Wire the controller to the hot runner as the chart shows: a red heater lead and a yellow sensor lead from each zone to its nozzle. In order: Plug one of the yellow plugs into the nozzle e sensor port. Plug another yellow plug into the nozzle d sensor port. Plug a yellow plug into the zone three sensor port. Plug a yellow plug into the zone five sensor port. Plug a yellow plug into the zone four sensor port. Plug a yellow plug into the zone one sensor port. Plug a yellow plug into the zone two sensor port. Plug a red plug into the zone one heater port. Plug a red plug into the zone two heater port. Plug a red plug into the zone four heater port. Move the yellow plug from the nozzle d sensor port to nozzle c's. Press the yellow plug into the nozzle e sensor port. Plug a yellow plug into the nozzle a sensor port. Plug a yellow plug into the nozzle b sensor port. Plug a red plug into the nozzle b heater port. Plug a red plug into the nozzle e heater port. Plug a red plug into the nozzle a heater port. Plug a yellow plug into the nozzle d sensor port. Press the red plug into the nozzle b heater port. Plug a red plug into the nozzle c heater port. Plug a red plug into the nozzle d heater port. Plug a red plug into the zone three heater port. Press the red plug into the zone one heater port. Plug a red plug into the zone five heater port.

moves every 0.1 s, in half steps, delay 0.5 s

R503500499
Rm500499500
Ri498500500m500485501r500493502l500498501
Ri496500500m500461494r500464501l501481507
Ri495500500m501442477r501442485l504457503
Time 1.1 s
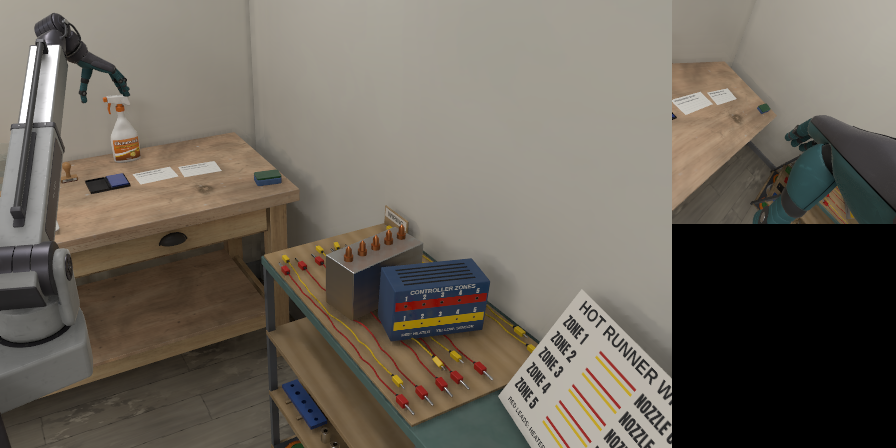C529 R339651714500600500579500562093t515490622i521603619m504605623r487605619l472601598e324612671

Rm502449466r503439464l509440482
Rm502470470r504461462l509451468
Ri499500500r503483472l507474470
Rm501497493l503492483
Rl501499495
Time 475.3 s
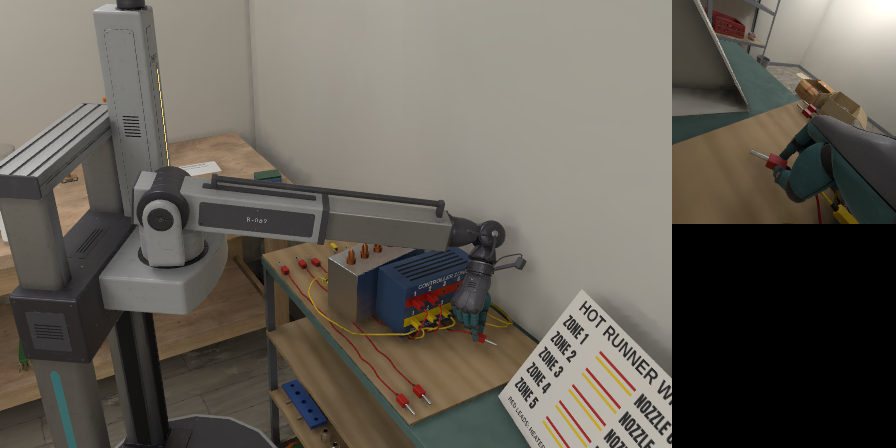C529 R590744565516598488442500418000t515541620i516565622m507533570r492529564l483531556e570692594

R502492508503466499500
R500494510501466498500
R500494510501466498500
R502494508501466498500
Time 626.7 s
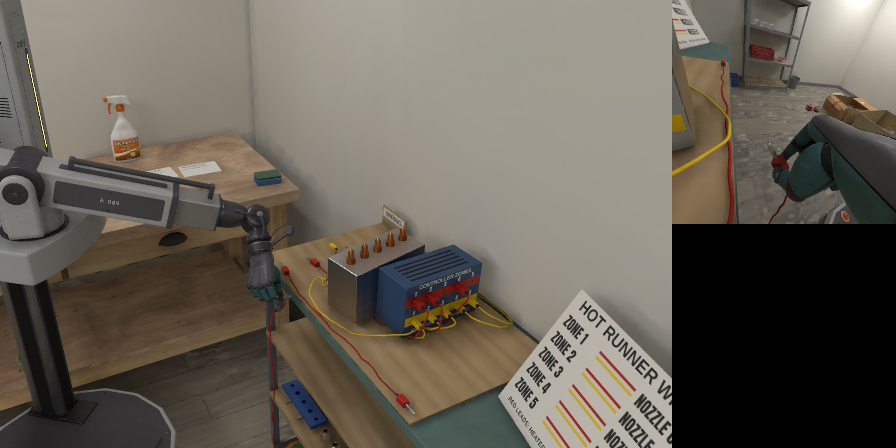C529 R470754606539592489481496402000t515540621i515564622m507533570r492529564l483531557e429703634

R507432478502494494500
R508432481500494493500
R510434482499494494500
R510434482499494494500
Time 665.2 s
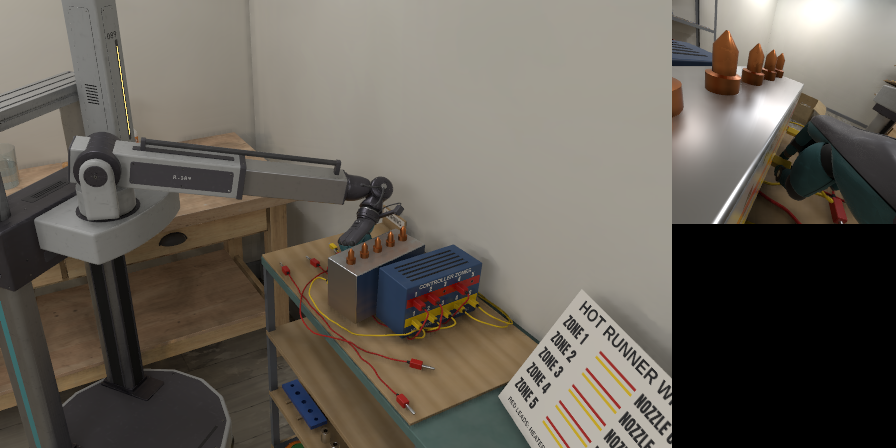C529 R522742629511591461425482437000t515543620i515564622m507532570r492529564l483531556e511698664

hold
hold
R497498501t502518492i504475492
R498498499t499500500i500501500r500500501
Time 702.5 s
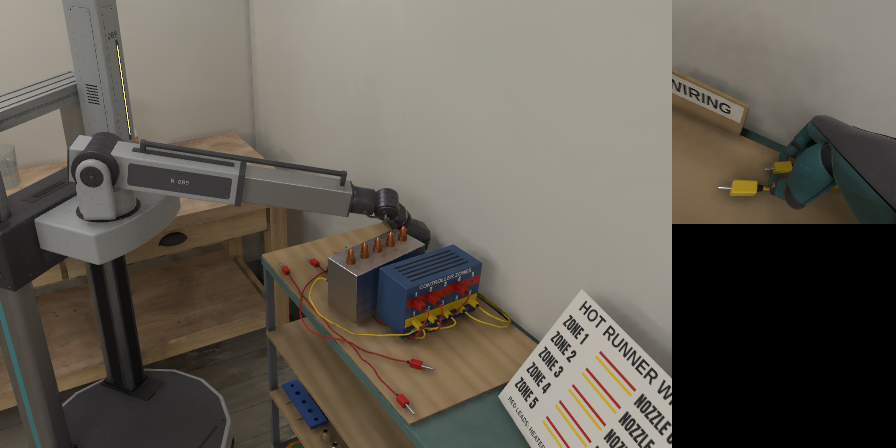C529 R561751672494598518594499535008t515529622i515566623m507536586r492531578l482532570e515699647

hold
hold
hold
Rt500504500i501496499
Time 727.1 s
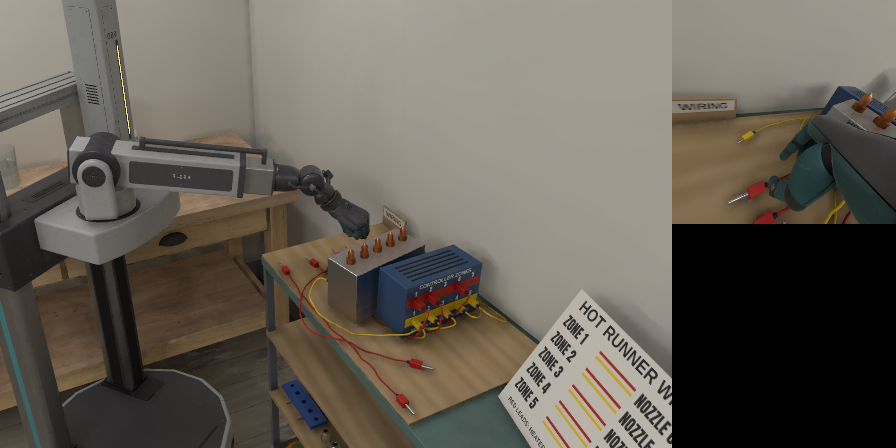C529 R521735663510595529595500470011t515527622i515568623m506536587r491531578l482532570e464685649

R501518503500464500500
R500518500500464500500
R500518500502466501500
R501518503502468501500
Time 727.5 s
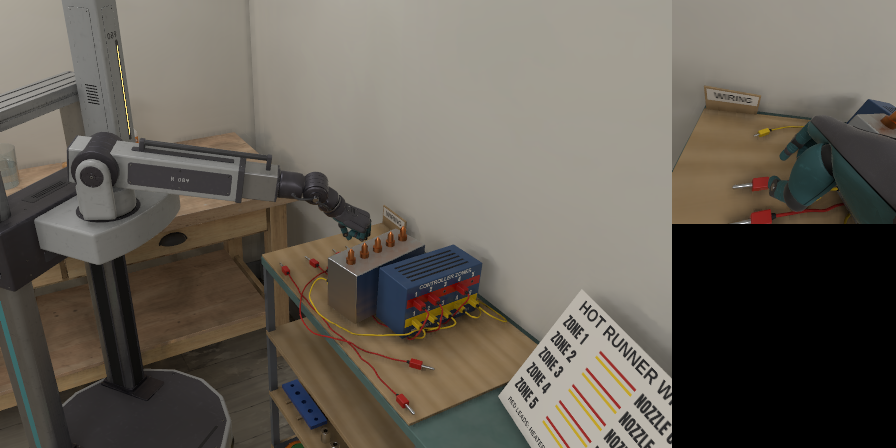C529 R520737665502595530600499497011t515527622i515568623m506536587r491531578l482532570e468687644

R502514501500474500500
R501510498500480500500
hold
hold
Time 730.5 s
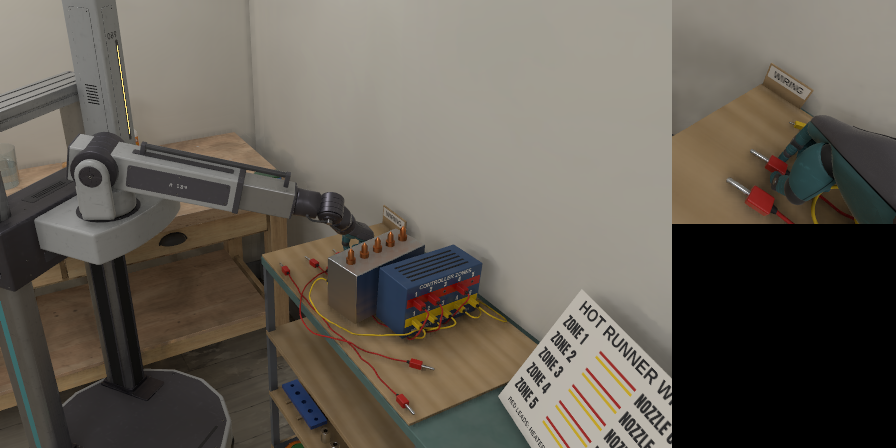C529 R520752667491598515586500551001t515534622i516563622m506536587r491531578l482532570e478698641

Rm500499496r500499496l501499496
Ri508459479m501499496r500499496l501499496
Rm501499496r500499496l500499496
Rm500499496r500499496
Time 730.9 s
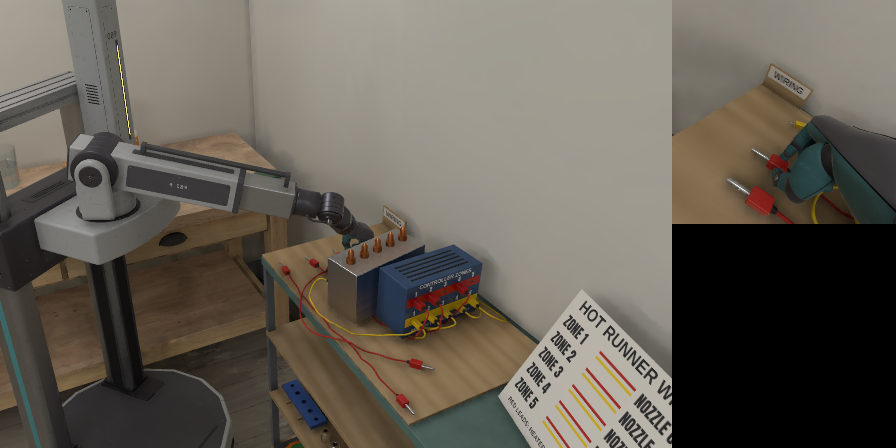C529 R520752667491598515586500551000t515538621i516562622m506535583r491530575l483531566e478698641

Rt506536477m500499496r500499496l500500498
Rm500499496r500499496l500501498
Rm500499496r500500496
hold
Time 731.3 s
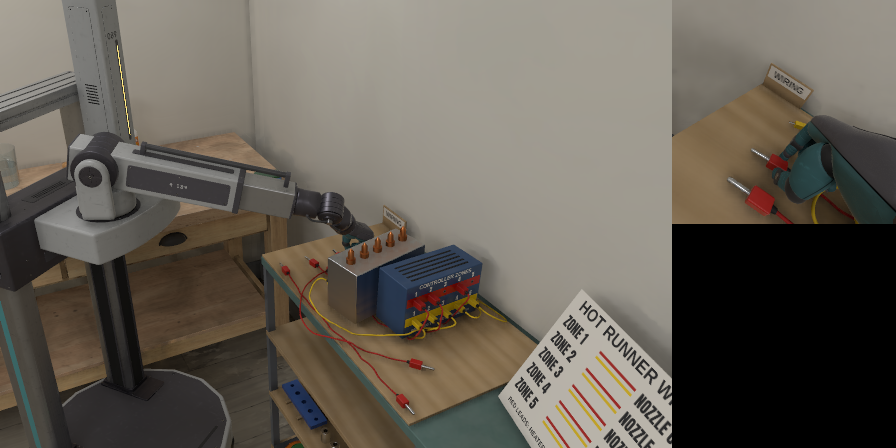C529 R520752667491598515586500551000t515539621i516563622m507533578r492529571l484530561e478698641

Ri508458478m500500497r500500497
R499498494500502500500
R497494491500506500500
R498492489500506500500
R499494487500506500500
R499494487502508501500
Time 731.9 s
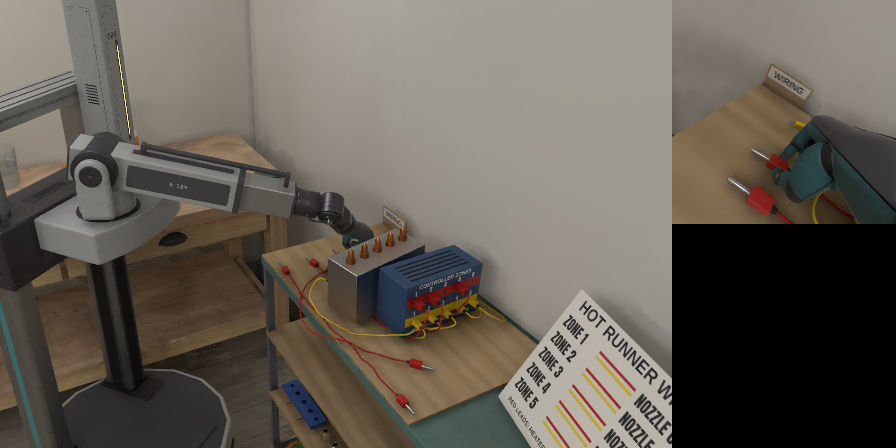C529 R520752667491598515586500551000t515539621i516563622m507532572r492528566l483531557e478698641

R498492489502510501500
R500492490500510500500
R500494490500508500500
R501494488500508500500
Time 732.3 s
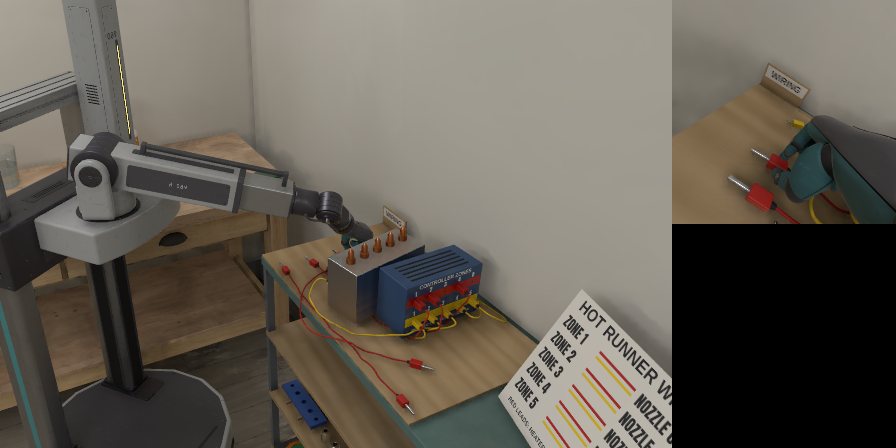C529 R519751666492598515588500548000t515539621i516563622m507532570r492528565l483531557e476697641

R502490489500514500500
R503488492500520500500
R503490495500522500500t506535478r500501498l501500500
R503490495500524500500
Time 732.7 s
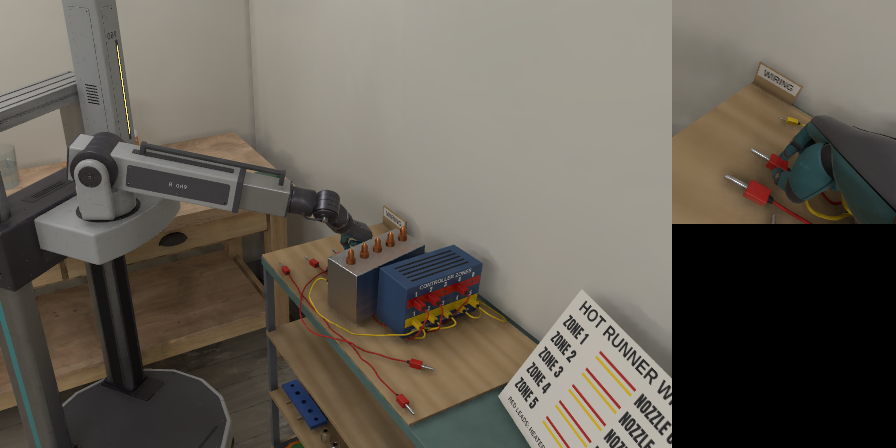C529 R519749664492598517591500542000t515539621i516563622m507532570r492528565l483531557e475695640

R503488495500526500500
R506488494500526500500
R505490496500528500500
R505492496500530500500
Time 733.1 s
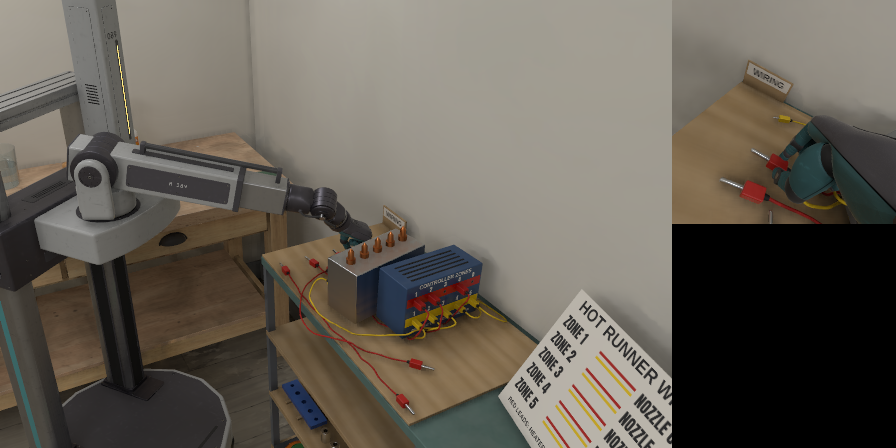C529 R519747662494598517595500532000t515539621i516563622m507532570r492528565l483531557e472694640

R505492496500530500500
R506490494500530500500
R506490494500530500500
R506492494503532499500
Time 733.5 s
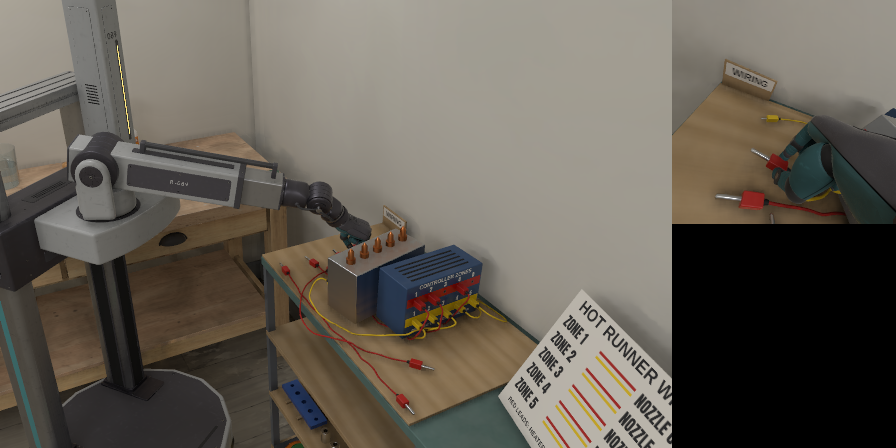C529 R520745662497598519599500514000t515539621i516563622m507532570r492529564l483531556e470692643

R506492494503534499500
R506492492500534500500
R506492492500534500500
R506494492501534498500
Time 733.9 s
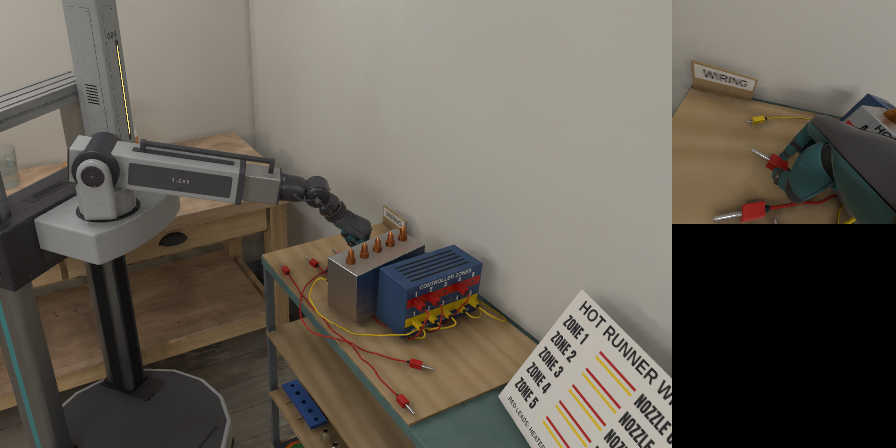C529 R521743661501598519600500491000t515539621i516563622m507532570r492529564l483531556e468690648

R506494492501536498500
R506494492501536498500
R507494493502536501500
R506494492503536499500
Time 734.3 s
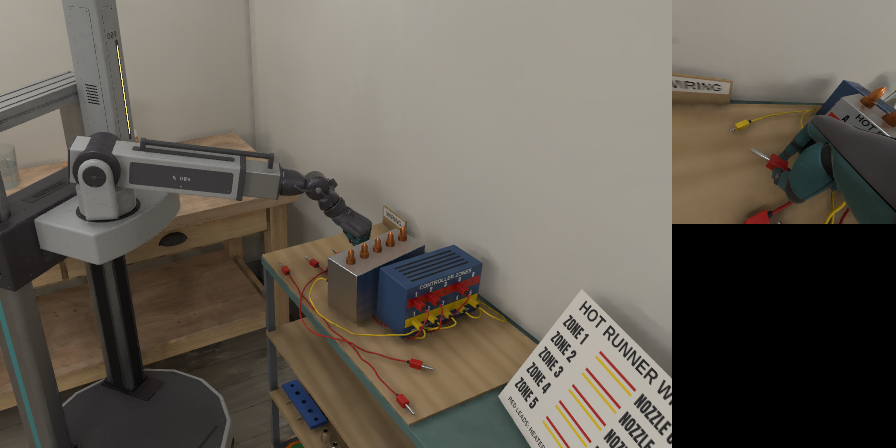C529 R522741660506598519594500466000t515539621i516563622m507532570r492529564l483531556e468689653

R507496490501536498500
R505496489501536498500
R504496491502536497500t507534479
R504496491502538497500
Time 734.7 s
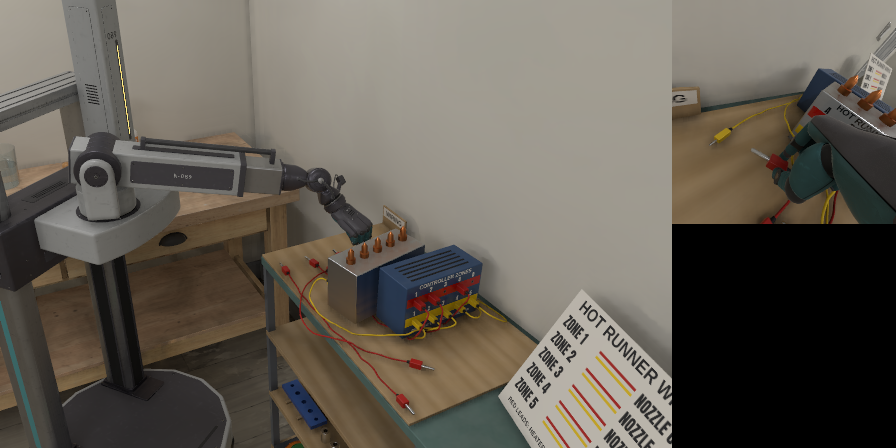C529 R524740659513598518582500442000t515539621i516563622m507532570r492529564l483531556e468688658

R505496489501536498500
R505496489502536497500
R502496489501536496500
R501496488501536496500
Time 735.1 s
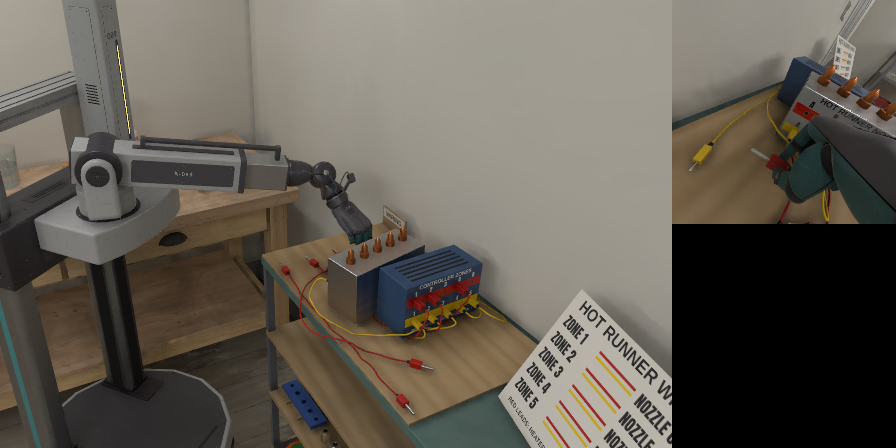C529 R525739657518597515563500422000t515539621i516563622m507532570r492529564l483531556e472687663

R502496489502536497500
R502496489501536496500
R502496489501536496500
R501498488501536496500
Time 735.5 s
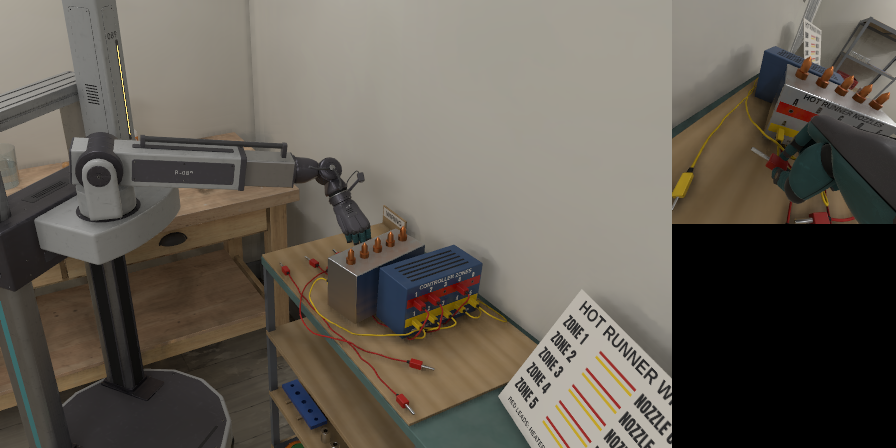C529 R526738655525596511538501408000t516539621i516563622m507532570r492529564l483531556e476687667

R500498490500534493500
R500498490500534493500
R500496490499534494500
R501496488499534494500
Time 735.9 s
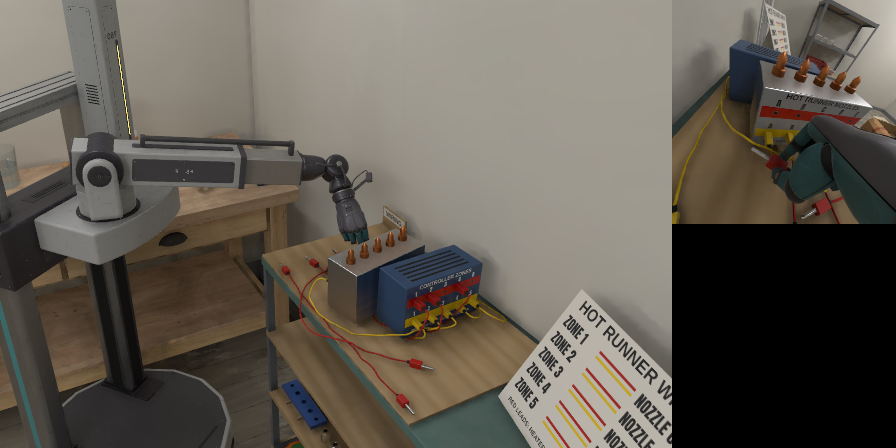C529 R527737653530595504511501401000t516539621i516563622m507532570r492529564l483531556e481687671

R500496490499534494500
R500496490497534493500t505534480i509458477
R500496490496534495500
R498496489496534495500
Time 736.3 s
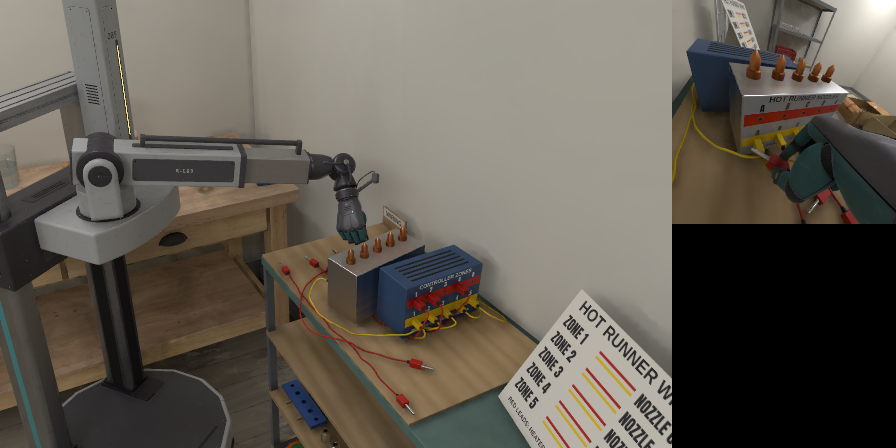C529 R527736651536593495484501401000t516539621i516563622m507532570r492529564l483531556e486687674

R498496489497532493500
R498496492497532493500
R498496492496532495500t506536478i509459478
R500496490495532497500
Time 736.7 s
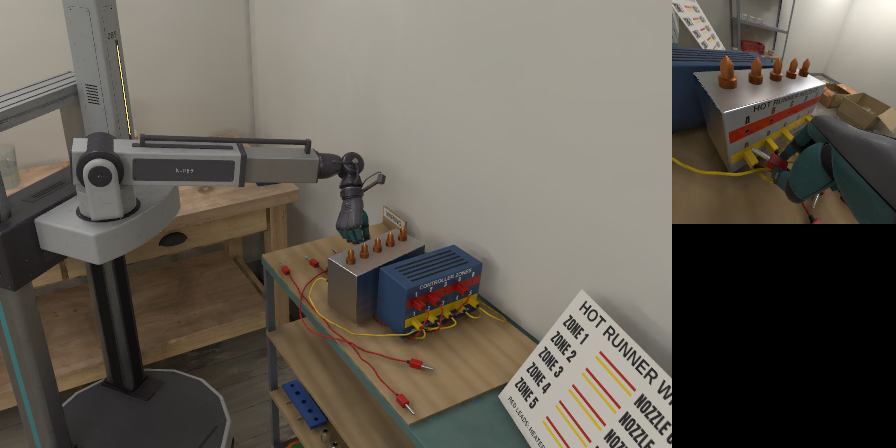C529 R526735649537592486462501407000t516539621i516563622m507532570r492529564l483531556e492687676

R500494490493532496500
R500494490493532496500
R498496492495526497500
R499496494498520496500
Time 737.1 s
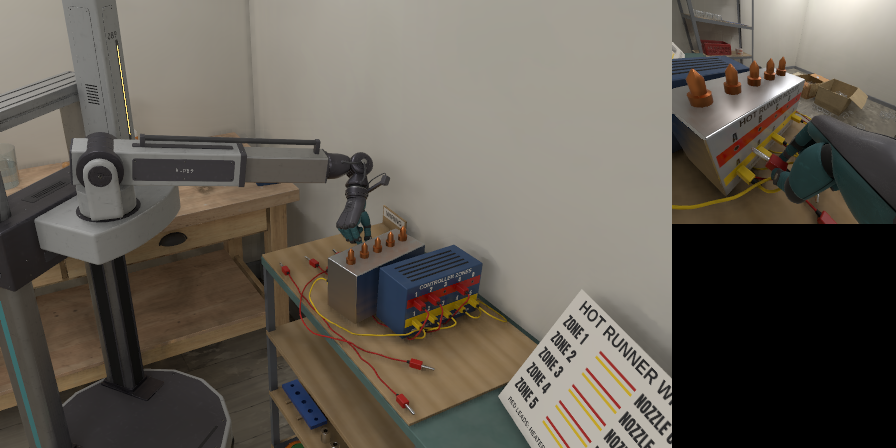C529 R526735647537589474440502420000t516538621i516561622m507532570r492529564l483531556e498688677

R499498494
R501498496500504500500
hold
R501500498
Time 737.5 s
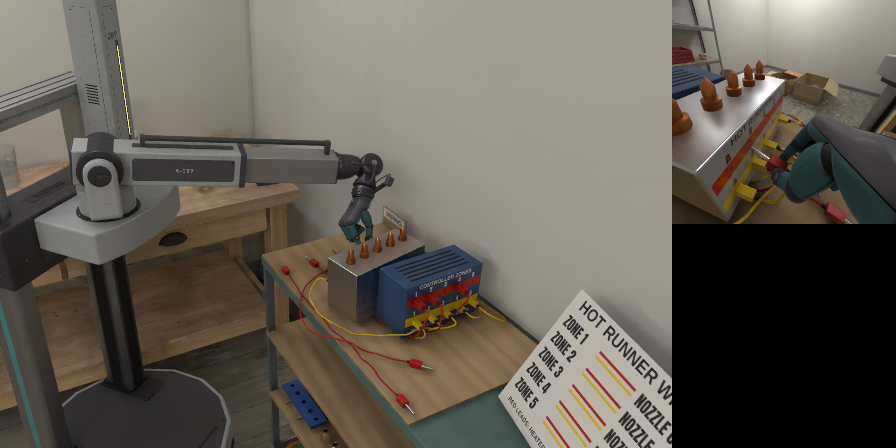C529 R525733644532586460421501439000t516538621i516562622m507532570r492529564l483531556e505688677

hold
Rt505535479
hold
hold
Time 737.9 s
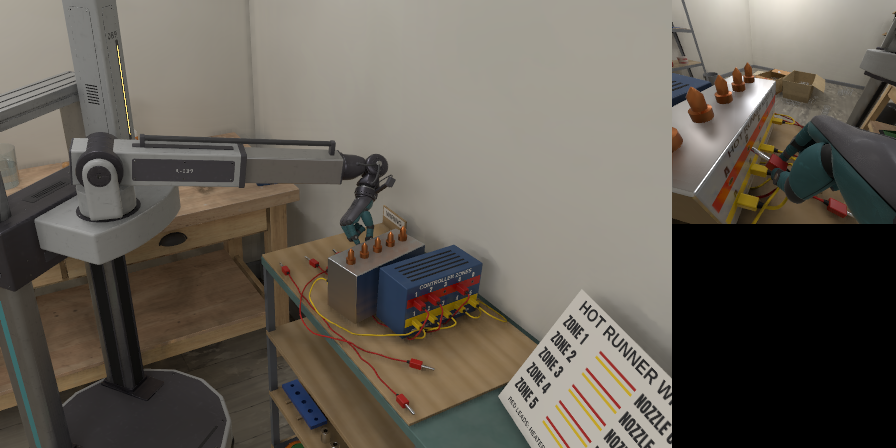C529 R525733644529585456415502447000t516538621i516562622m507532570r492529564l483531556e508688676

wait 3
R499500497502498501500
R500498493502494504500
R500498490504492508500
R501496491506494506500
R502494494505496503500
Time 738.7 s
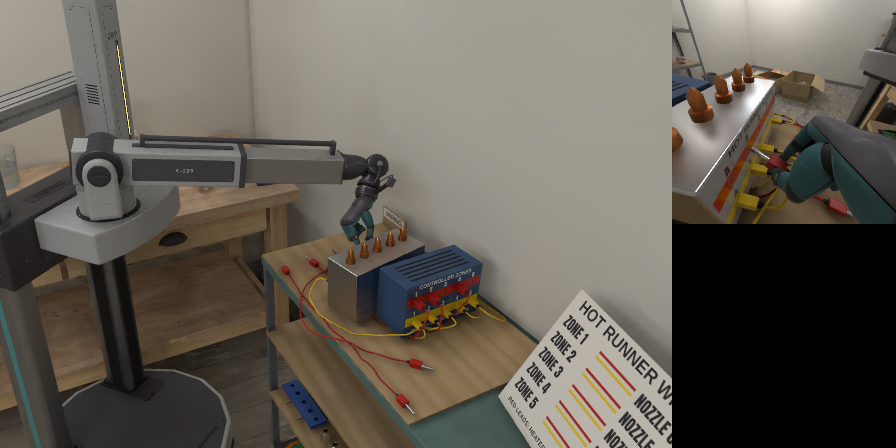C529 R525733644529585456415502447000t516538621i516562622m507532570r492529564l483531556e508688676

R502494494505496503500
R503494492506498506500
R503494492509498508500
R502494494510496510500
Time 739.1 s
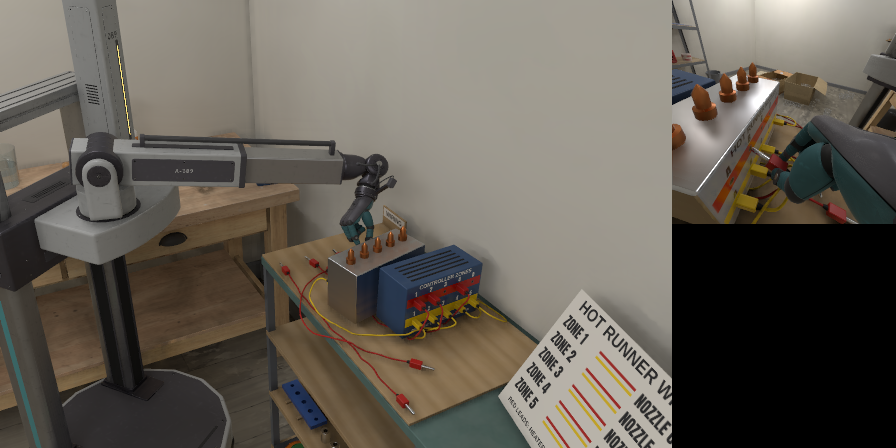C529 R525733643528587459417500444000t516538621i516562622m507532570r492529564l483531556e508688675

R500492493510496510500
R500492493510498507500
hold
hold
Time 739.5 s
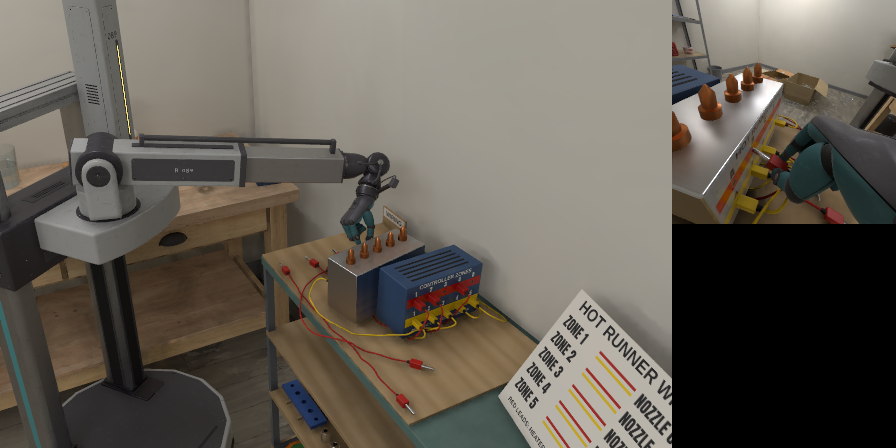C529 R525732642525590464419499442000t516538621i516562622m507532570r492529564l483531556e509686673

hold
hold
hold
R502496497501498503500
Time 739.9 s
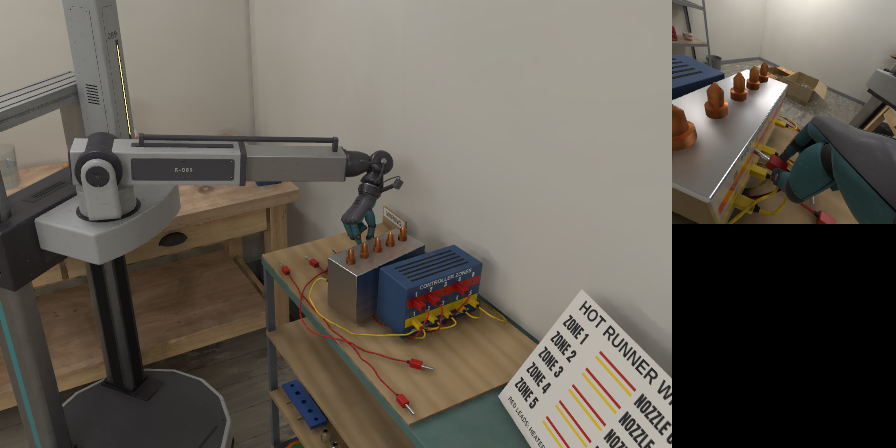C529 R525730641521593471420499440000t516537621i516562622m507532570r492529564l483531556e510683670

R503494495504498505500
R504494493508498506500
R506492492508496506500
R506492492507496507500
R507492490506498506500
R506494487507498504500
R506494487507498504500
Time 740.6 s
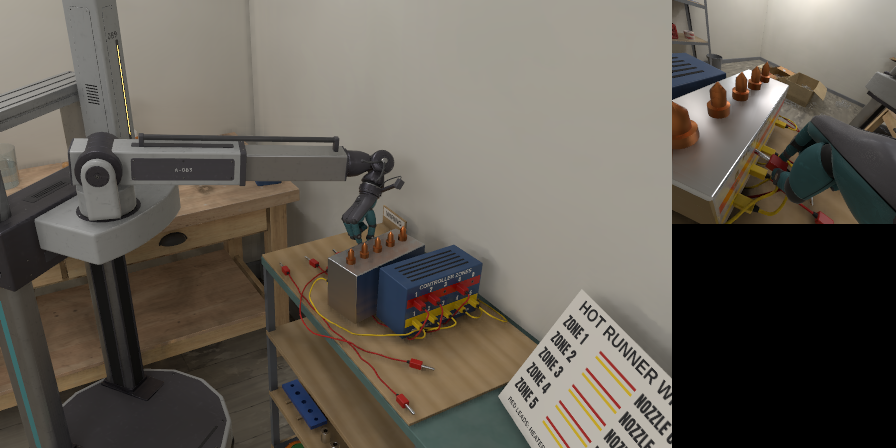C529 R525730641519594472421499439000t515538621i516562622m507532570r492529564l483531556e511682669

R501500498500500500500
R500500500498500499500
hold
hold
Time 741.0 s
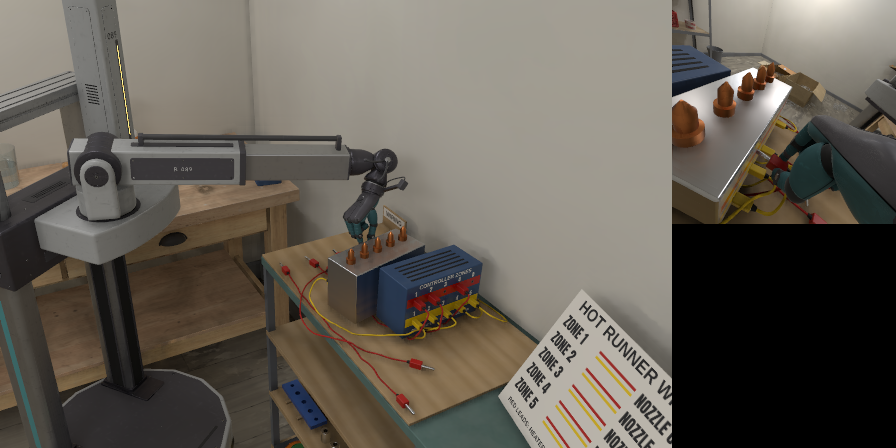C529 R526729641515596478422498438000t515538621i516562622m507532570r492529564l483531556e513681667

hold
hold
R502498497502498501500
R502498497505496503500
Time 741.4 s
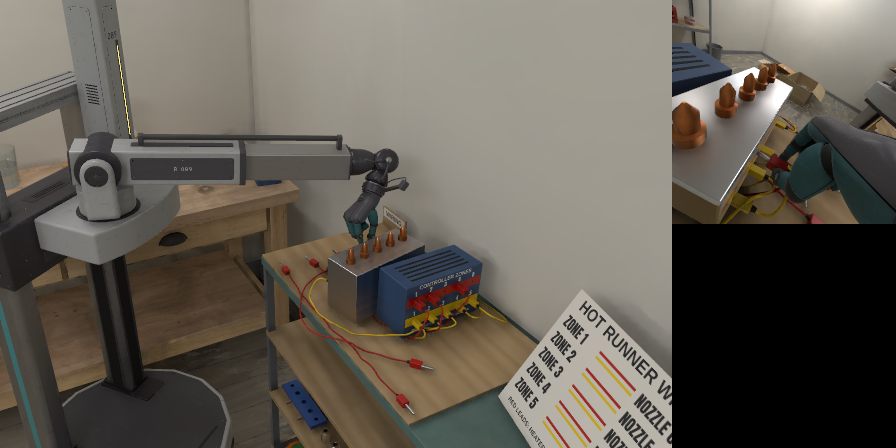C529 R526729640514597480422498437000t515538621i516562622m507532570r492529564l483531556e514680666

R503496495507494504500t505534480i509458477
R502494494507494504500
R502494494507494504500
R504494493504496505500
R506496492
R507496490502500501500
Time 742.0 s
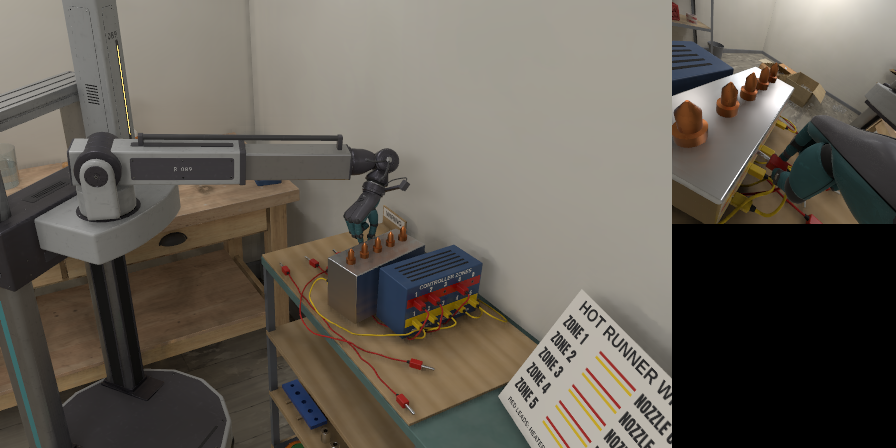C529 R526729640513597482423498436000t516538621i516562622m507532570r492529564l483531556e514680665

R507496490
R510498490
R510498490
R507498490
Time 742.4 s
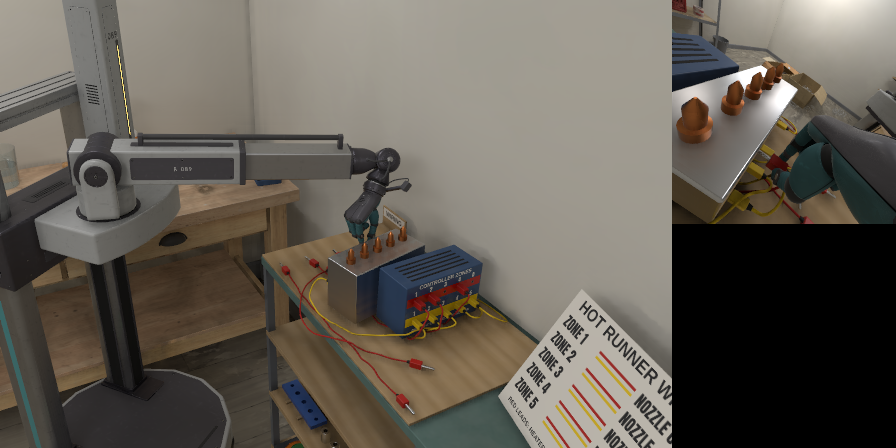C529 R526728640510599486425498433000t516538621i516562622m507532570r492529564l483531556e515679664

R507498490
hold
hold
hold
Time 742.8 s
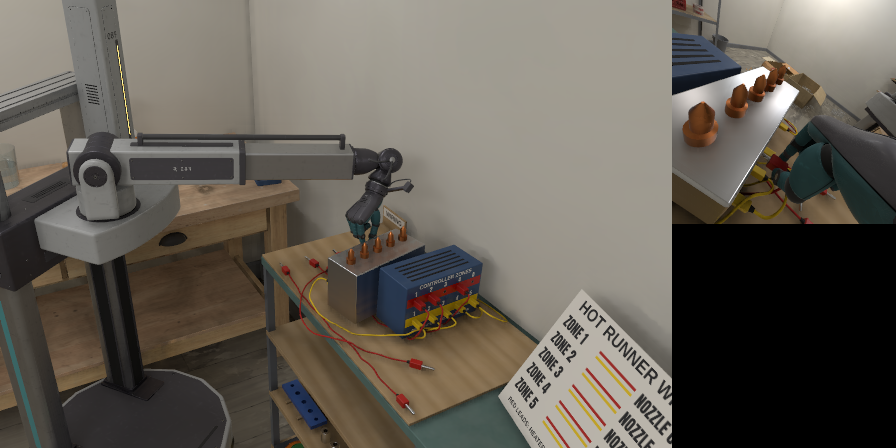C529 R527728639509599487425498434000t515538621i516562622m507532570r492529564l483531556e516678662

R506500494
hold
hold
R506502494
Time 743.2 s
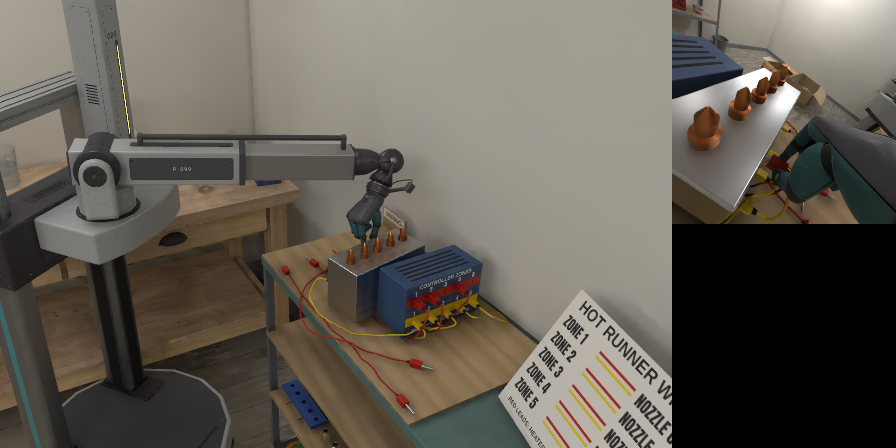C529 R527728638509599487425498434000t515538621i516562622m507532570r492529564l483531556e517678662

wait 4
R507500493
R506498492
R504496493
hold
R506496494
R506494492
hold
hold
R506496494
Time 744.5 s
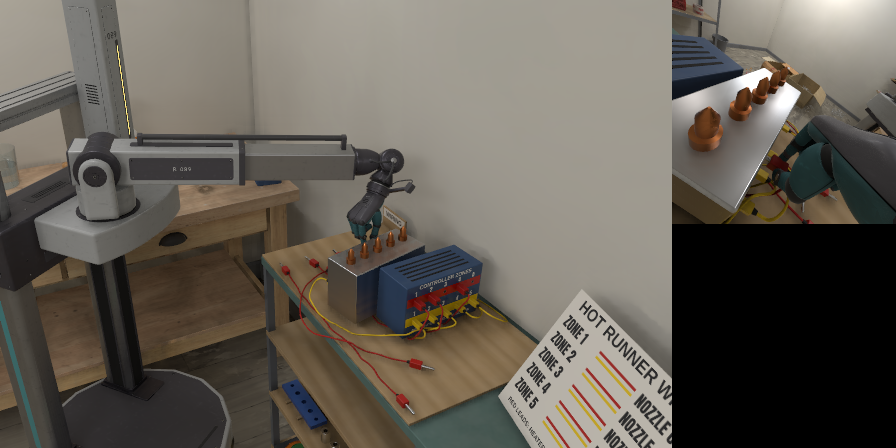C529 R527728638509599487425498434000t515538621i516562622m507532570r492529564l483531556e517678661

hold
hold
hold
hold
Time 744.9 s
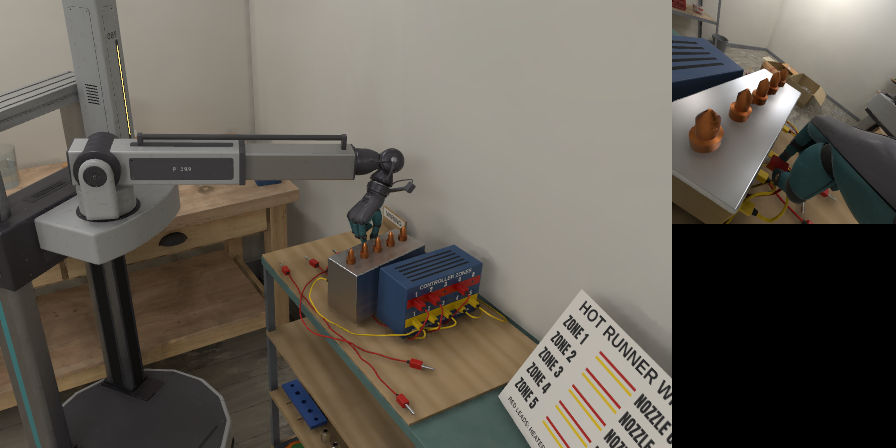C529 R528728638509599487425498434000t514538621i516562622m507532570r492529564l483531556e517678661

hold
R507496493
R508496491
R508498491
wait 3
R509496494t507534481
R510496492
hold
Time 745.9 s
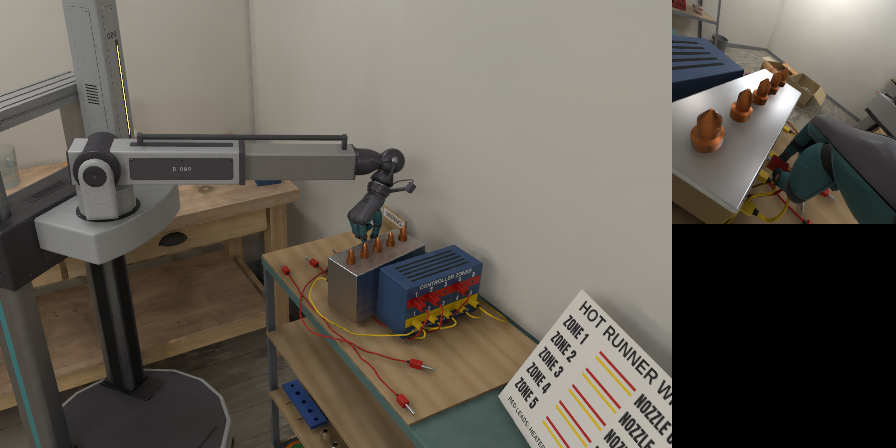C529 R528728638509599487425498434000t514538621i516562622m507532570r492529564l483531556e517678661

hold
R509498494
hold
hold
R510498492
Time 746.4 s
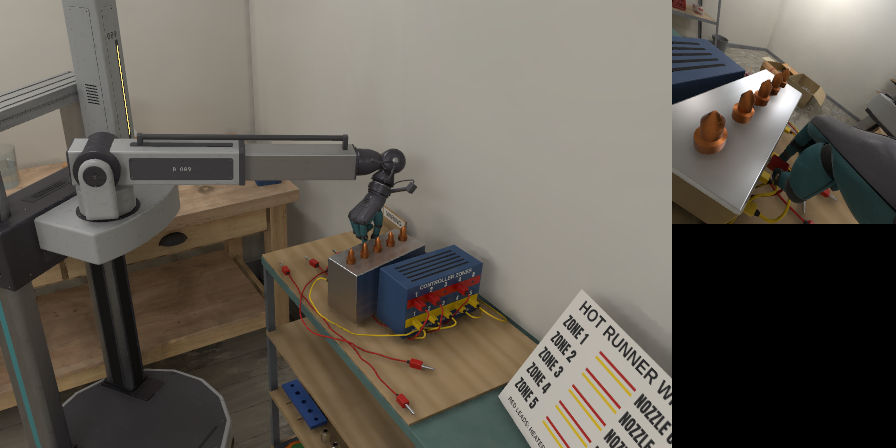C529 R528728637509599487425498434000t514538621i516562622m507532570r492529564l483531556e518678661

hold
R510498492
hold
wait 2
R510498492
